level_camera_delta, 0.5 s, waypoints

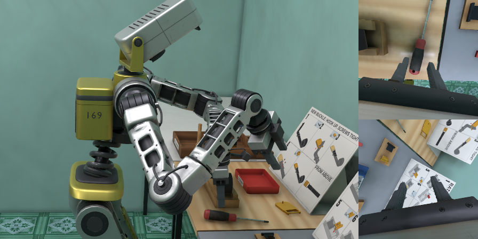R 296 449 1346, 53 76 37, 34 -59 73, 56. L 171 658 1514, 12 99 0, -2 1 -100, 43. Base. Camera 1528, 2 26 97, 100 -6 0

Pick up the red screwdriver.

R500500500500500500500 L500516501499500500500 B499500500
